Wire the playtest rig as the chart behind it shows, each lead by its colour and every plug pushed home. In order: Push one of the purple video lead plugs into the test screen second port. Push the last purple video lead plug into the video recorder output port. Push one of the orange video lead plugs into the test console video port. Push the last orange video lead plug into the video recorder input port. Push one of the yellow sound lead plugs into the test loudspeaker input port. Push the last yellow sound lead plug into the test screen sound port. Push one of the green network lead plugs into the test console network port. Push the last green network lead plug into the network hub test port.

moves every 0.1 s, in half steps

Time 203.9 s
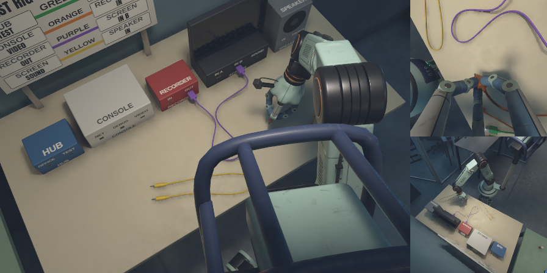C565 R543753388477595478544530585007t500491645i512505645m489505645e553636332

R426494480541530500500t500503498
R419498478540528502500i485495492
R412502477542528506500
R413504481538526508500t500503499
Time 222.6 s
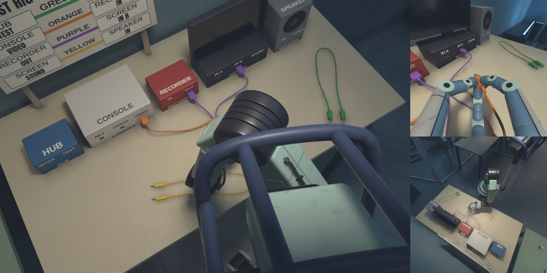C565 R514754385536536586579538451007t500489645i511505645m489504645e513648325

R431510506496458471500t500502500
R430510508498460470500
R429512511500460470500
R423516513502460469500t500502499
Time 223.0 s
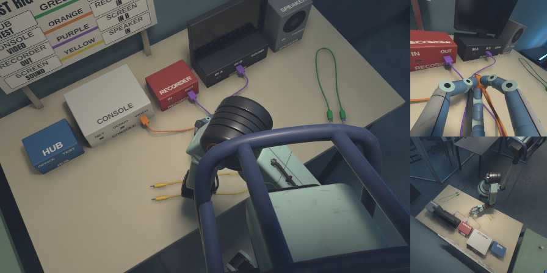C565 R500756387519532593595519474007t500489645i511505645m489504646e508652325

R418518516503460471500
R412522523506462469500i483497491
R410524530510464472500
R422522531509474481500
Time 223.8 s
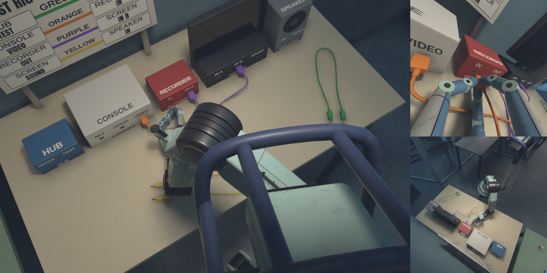C565 R468764397492521597599490511007t500489645i511505645m489504646e496667331

Rt500504498i491496496m510496496
R500500500
hold
hold
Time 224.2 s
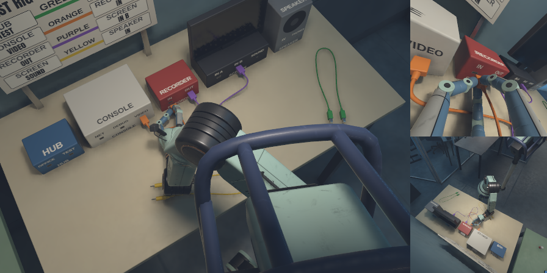C565 R468765398491521597599491511007t500490645i512505646m489504646e496668331

R499504503500496500500t500505498i488495495m512496494
R500508504498492501500t500506497i487495494m513495493
R501508506i487495493
R500504504500496500500t500507497
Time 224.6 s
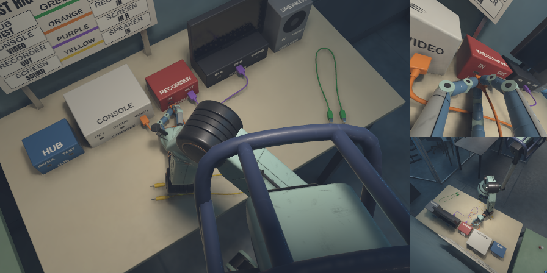C565 R468766399488522597599491515007t500490645i512504646m489504646e497668332

R498502505i487495493
R499502507
R497502508m514495493
R495502509
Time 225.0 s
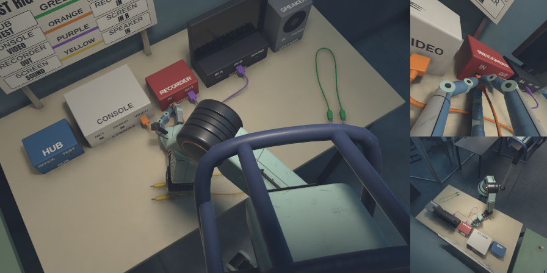C565 R467766400487522597598491515006t500491645i511505646m489504646e497669333

R493502509
R494504511i486494492m515494492
R494504511t500507496i484492491m516493491
Rt500508496i482491490m518492490
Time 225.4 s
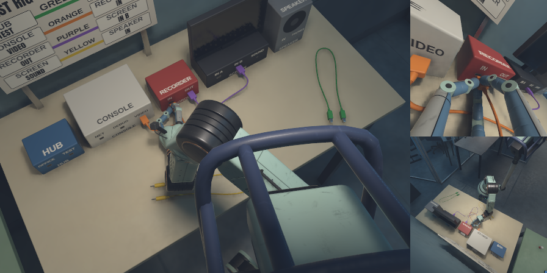C565 R467767401487521597598491515005t500493644i511505646m489504646e496669333

R498502510t500508496m519491489
Ri482491489
R499502507
R501502502
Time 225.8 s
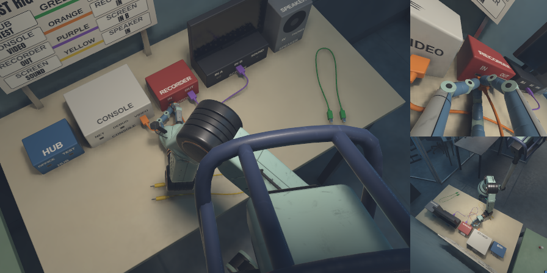C565 R467767401487522597598491515004t500494643i511505646m489504646e496669334

R503500497
R504498494502498495500
R501496493504494489500t500506497i484493491m516494491
R500498496503496492500t500504498i486494493m514495493
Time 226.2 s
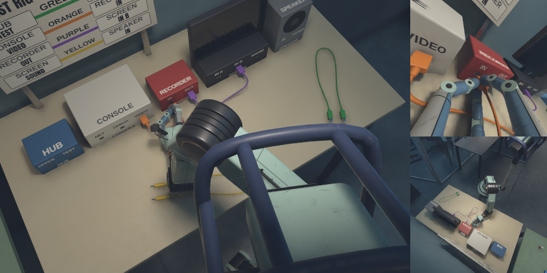C565 R467766400485520597598486518004t500493644i511504646m489503646e496669333

hold
hold
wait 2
R500500500499498503500
R499498498498494505500
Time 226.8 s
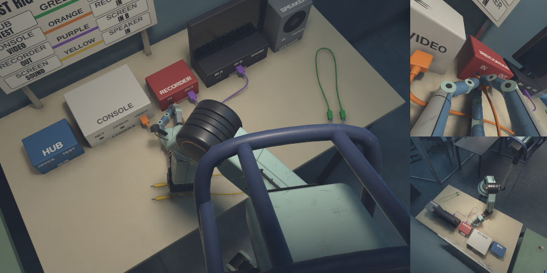C565 R467766400485520597597487518005t500493644i511504646m489503647e496669333

R499498498498494505500
R500498500
hold
hold
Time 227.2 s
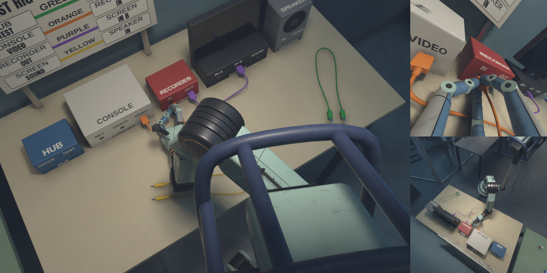C565 R467766400482521596597489521005t500493644i511504646m489503647e497668334

hold
R498498501
hold
R498498501
R499500503
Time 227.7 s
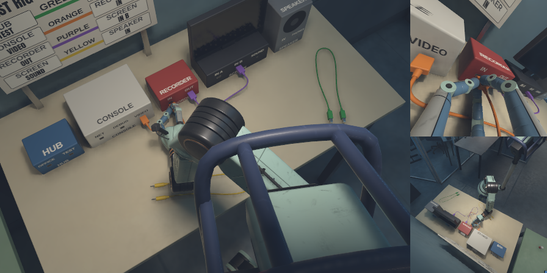C565 R467765400482521596597489521005t500493644i511504646m489503647e498668334

R498500505
R498500505
R497500503
hold
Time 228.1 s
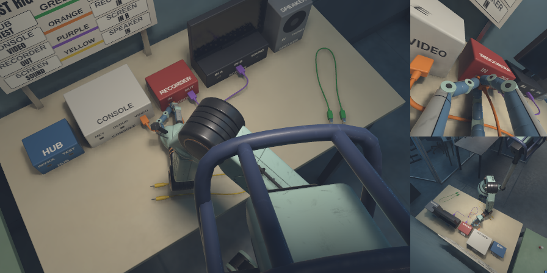C565 R466766401482521596597489520005t500493644i511504646m489503647e498668334

hold
Rt500504498m514495493
Rt500505498i485494492m515494492
R497502503t500507496i483493490m517493490
R496502506t500508496i482492489m519492489
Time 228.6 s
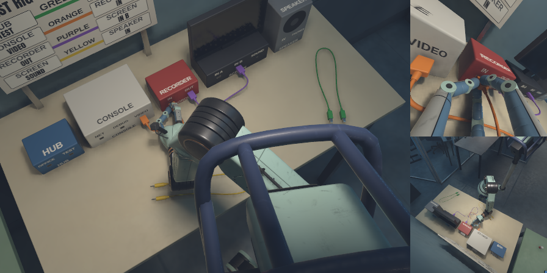C565 R466766401482521596597489520004t500493644i511504646m489503647e497668334

R496504506i482492490
R497504508m518493489
R496504511
R496504511t500507496m518493490
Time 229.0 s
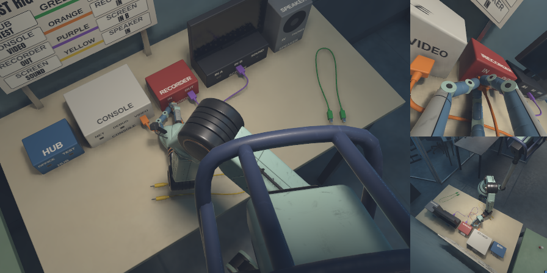C565 R465766401482521596597489520004t500494644i511504646m489503646e497669334

hold
R498504510
hold
Ri482492489m519492489
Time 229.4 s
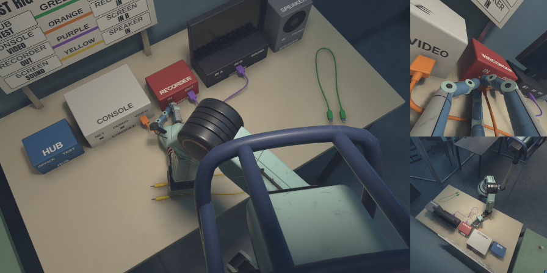C565 R465766401482521596597489520003t500494643i511504646m489503646e497669334

R498502512498498501500
R498502512496500506500
R500502511495500509500
R500504511501500497500t500509495i480491488m521492487
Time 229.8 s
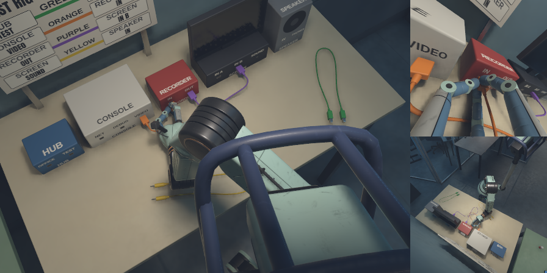C565 R465766401481522596597492521003t500494644i511503645m489503646e498669335

R498506512507500486500
R498504512503500492500
R498502512497500503500t500509495
Ri479490488m522492487
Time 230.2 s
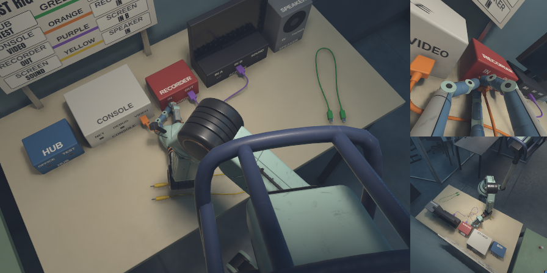C565 R465766402482521596597489521003t500494643i511504645m489502646e497669335

hold
hold
R501502508492500497500t500508496i482492489m519493488
R502502506486500493500t500499499i491497495m510498494
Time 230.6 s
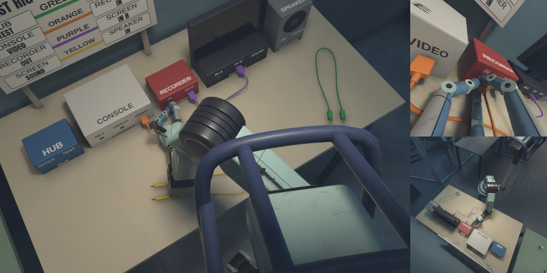C565 R465766402482524595597488521004t500494643i511504646m489502646e498668334

R503502503489500494500t500490502i502504499m498505499
R504502500t500487503i506506501m494507500
R506502498498496496500t500488504i506507502m494508501
R507500495503490492500t500494502i506506502m495507501
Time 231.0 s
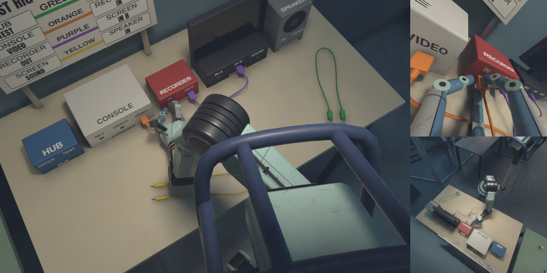C565 R466767401481528594596485524022t500480647i516509646m483509646e500666334

R514498492511480485500i502502501
R519500489515470478500t500501500
R521502489519460474500m501499500
R519502489522456471500
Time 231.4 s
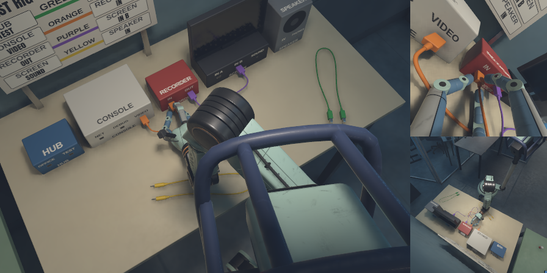C565 R469767399462521590584466543025t500481647i518510647m482511647e502666338

R513502494519462472500
R507502497515470478500m501499500
R504500498509482490500
R502500499
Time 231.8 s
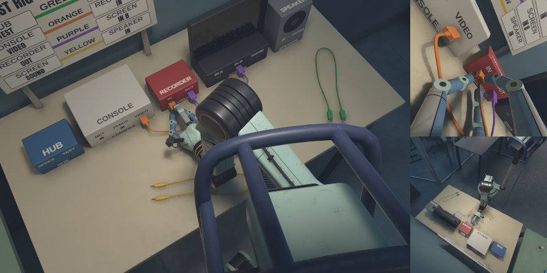C565 R471767398449519584569451553023t500481647i517510647m483510646e506668345

hold
hold
Rt500506499i495497499m504497500
R501498502
R499498503t500505500i495497500m504497500
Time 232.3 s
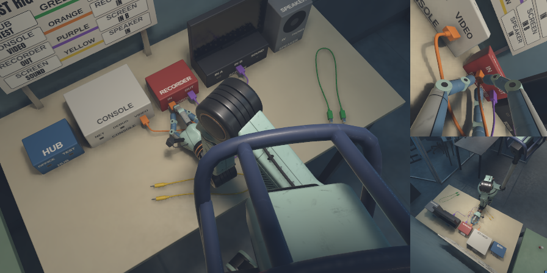C565 R471767398449519584569452553016t500485646i514509646m485508647e506668345

R495500504t500503500i496497500m504498500
R494502507t500504498i494496497m507496497
R495502509499500498500t500516491i481489487m520489487
R495500509t500523486i473484478m528484478
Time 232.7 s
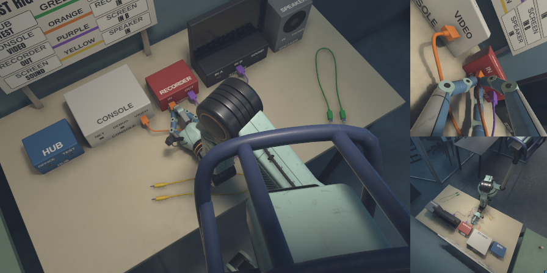C565 R470767399449520584569451553006t500489646i509505644m489506646e506668345

R493498509t500517490i481489487m522488485
R492498512t500518490
R491498515
R493498514
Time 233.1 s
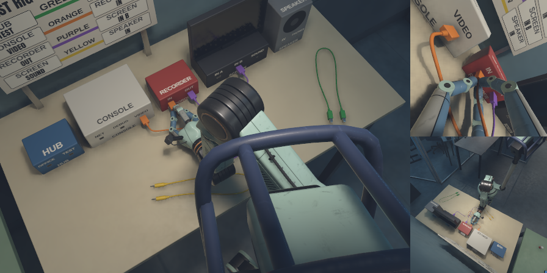C565 R470767400449520584569451553006t500489646i508505644m489505646e507668345

hold
R493498509
Rt500517491i482490488
Ri483490488m521489486
R497498503t500511494i489494493m515493491
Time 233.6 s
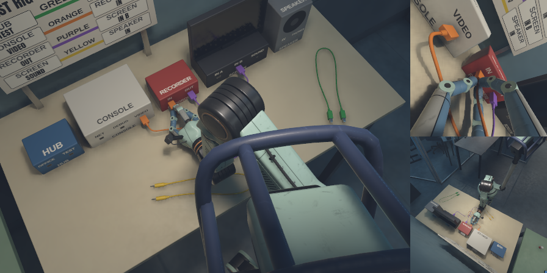C565 R470767400449520584569451554006t500489646i508505644m489505646e507667345

R500498496t500499498i501500499m503500497
R502500488t500491500i509505502m494505500
R505500481499500498500t500490501i511506503m492505501
R501498478491500495500t500491502m492505502
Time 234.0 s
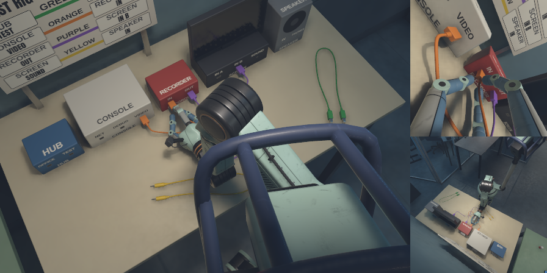C565 R470767397449521584568451554021t500481646i516509646m484509646e506667344

R495496478485500491500t500497501m496502501
R492494477482500488500i501501500
R489490474479500487500
R492474471483500492500
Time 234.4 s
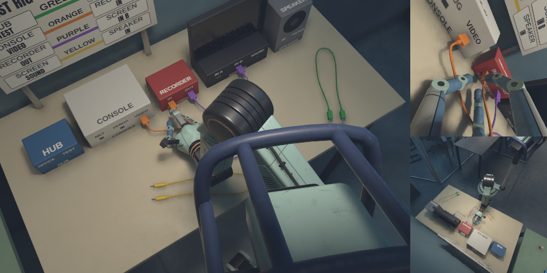C565 R468765392452536580565453560026t500479647i518511647m482510646e510658337

R495458467491500495500
R500454474
R498456481497500499500
R501474491
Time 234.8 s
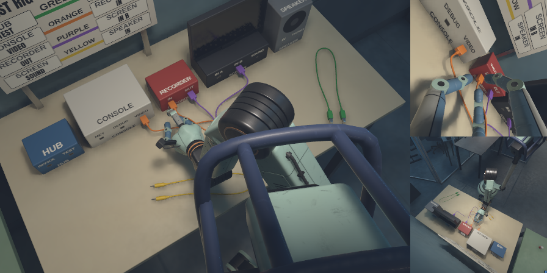C565 R468757387452539579564454562026t500479647i518511647m482510646e517648329

hold
R498500501
hold
hold
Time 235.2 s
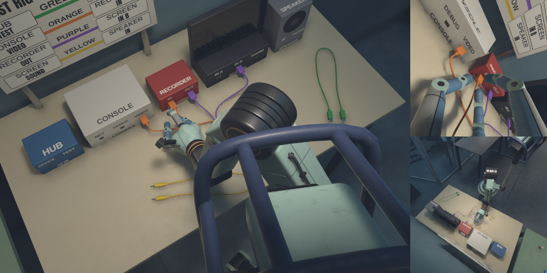C565 R468756387452539579564454562026t500479647i518511647m482510646e517647328

R501484491503496497500i500499500
R498470481506490489500t500504498i495497498m504498498
R501466476508482479500t500501500i500499500m501500500
R503470472509474470500t500503499i496498498m504498498
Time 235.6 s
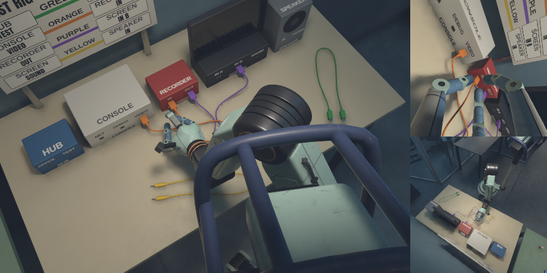C565 R468750382449541576552444565022t500481646i516509646m483510646e522642324

R503472471512468462500t500506498i493496497m508496497
R503476471513466460500t500499501i501501501m499500501
R498480470515464459500
R497484473516462461500
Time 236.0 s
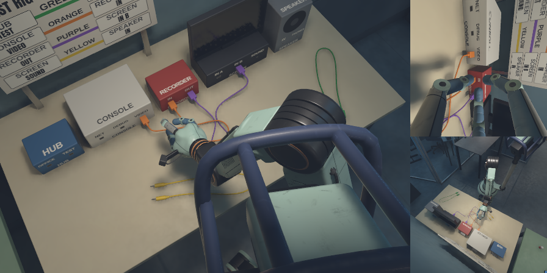C565 R468745375444549567514427566021t500481647i516509646m484509646e533635317

R497486473518462460500
R499486477518462460500
R497488477517460462500
R498490479517460462500
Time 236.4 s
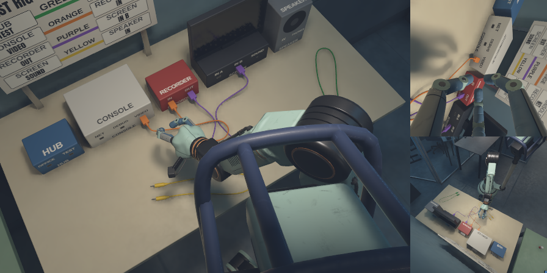C565 R468743370442558557473420554023t500480647i517510647m483509646e541632312

R498490479517460464500
R495492478517458464500
R495494478518458466500
R495496478518458466500
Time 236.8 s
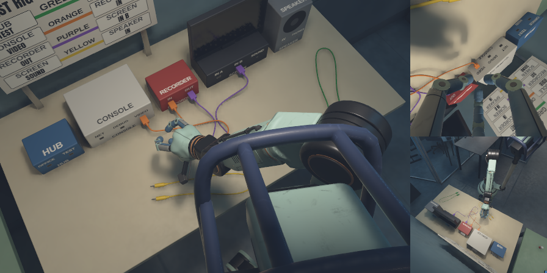C565 R467741365442566547440426529023t500480647i517510647m483510647e546630309

R496496480518456466500
R496498480519454468500
R496498480517454469500
R497500477517454469500
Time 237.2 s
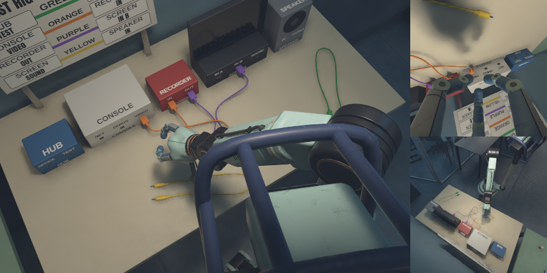C565 R466741360444574537419442495023t500480647i517510647m483510647e549629307

R496502480518454471500
R496502480516454471500
R494502481514454472500
R494500481514454472500
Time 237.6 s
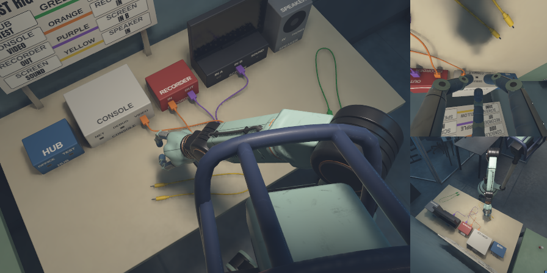C565 R465742356450582529417463459023t500480647i517510647m483510647e549629306

R494502481513454475500
R496504480513454475500
R494506481511454476500
R495508483511452476500
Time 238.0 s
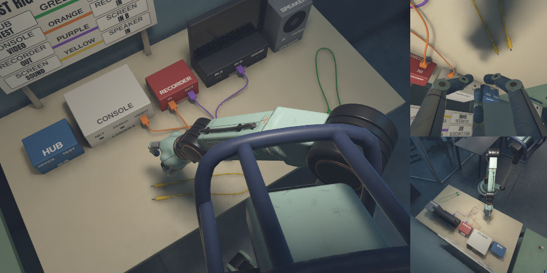C565 R465743352456587521429481432023t500480647i517510647m483510647e548629307

R497508482509452476500
R497508482509452476500
R497512484508452477500
R496512486508452477500
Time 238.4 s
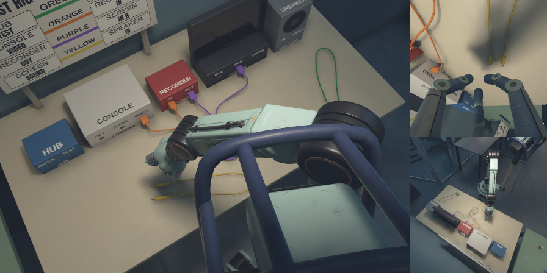C565 R464745348467594513460499408023t500480647i517510647m483509647e544630309

R496514485506452478500
R495518483506450478500
R494520485504452479500
R494522487502456480500
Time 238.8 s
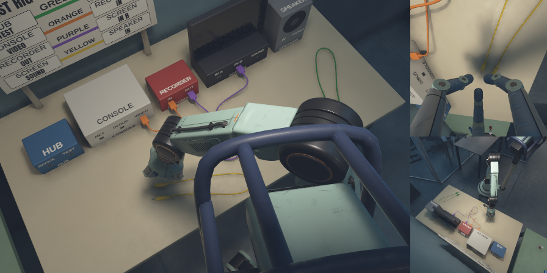C565 R464749344478597507492506400023t500480647i517510647m483509647e538632312

R494526487500462480500
R495528489499470483500
R495526493497484488500
R496526495497496493500
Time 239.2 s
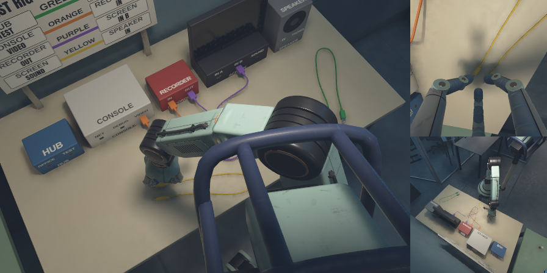C565 R463755342489599503515505401023t500480647i517510647m483509647e530635315

R497518497
hold
R500502500500500500500
hold
hold
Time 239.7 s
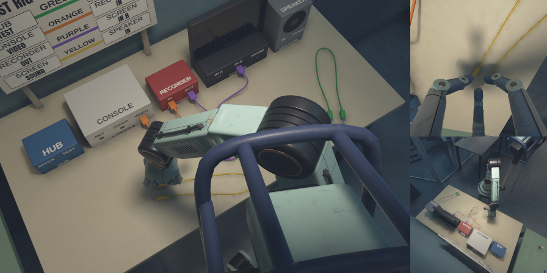C565 R462757342491600502515504401023t500480647i517510647m483509647e528637315

hold
R500516500
R498532501
R496546500
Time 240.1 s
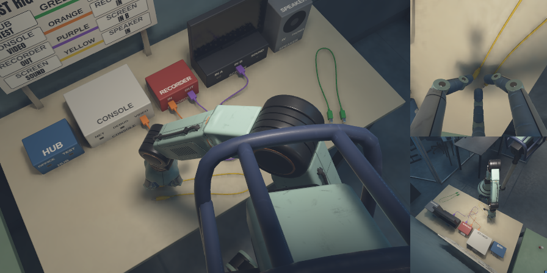C565 R462761342491600502515504401023t500480647i517510647m483509647e526638316

R496550500
R496544500
R497534499500500500500
R500526500
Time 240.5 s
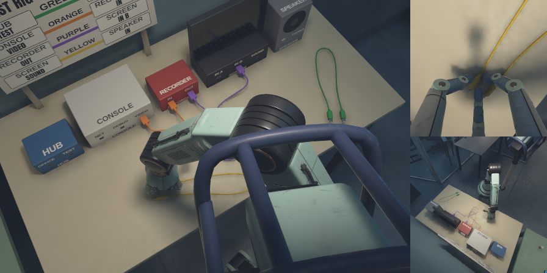C565 R461770342491600502515504401023t500480647i517510647m483509647e520642319

R500520500
R500514500
hold
Ri502501501
Rt500506500i498499501m504498500
